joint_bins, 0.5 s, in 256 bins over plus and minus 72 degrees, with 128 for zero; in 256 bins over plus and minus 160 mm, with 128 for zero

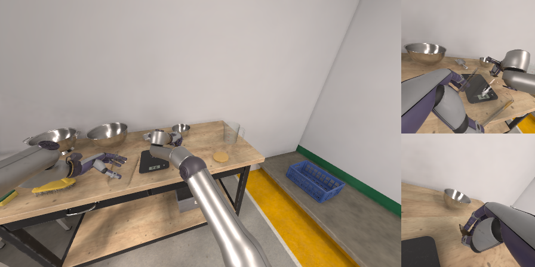R joints -10 63 50 -81 61 105, 796 -278 57, 31 -16 -94, 48 -83 30, 7, tips 17 45 136, 24 74 138, 6 65 138, -13 65 133. L joints -10 40 67 34 44 -11, 632 42 133, -17 -71 -69, -97 23 0, 92, tips 17 0 138, 28 -109 138, 5 -108 138, -17 -104 134. Camera 49 -46 571, 75 -44 -49, -50 -86 0

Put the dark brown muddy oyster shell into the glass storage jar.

129 91 166 143 109 117 0 128 131 127 127 126 127 128 127 127 128 128 128 128 128 128 128 128 128 186 128 128 128 128 128 128 128 128 128 128 128 128
